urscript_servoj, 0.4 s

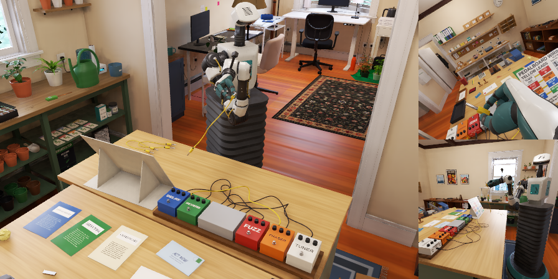R joints 41 -9 128 -41 -97 76, 494 -302 462, 90 7 -43, 7 -100 0, 2, tips 15 33 124, 16 57 126, 7 44 64, -10 42 57, -22 42 52. Torso joints 430. Base. Camera 1814 -962 1051, -81 34 -48, 39 92 0
servoj([0.7179, -0.1509, 2.2332, -0.7214, -1.7001, 1.3336])
rq_move(249)
set_thumb([0.015, 0.033, 0.124])
set_index([0.016, 0.057, 0.126])
set_middle([0.007, 0.044, 0.064])
set_ring([-0.010, 0.042, 0.057])
set_little([-0.022, 0.042, 0.052])
set_torso([0.430])
set_base([0.000, 0.000, 0.0000])

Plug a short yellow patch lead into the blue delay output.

servoj([0.7140, -0.1193, 2.2589, -0.6957, -1.7261, 1.3410])
rq_move(255)
set_thumb([0.017, 0.041, 0.122])
set_index([0.017, 0.049, 0.123])
set_little([-0.021, 0.041, 0.052])
set_base([0.057, 0.046, 0.1095])
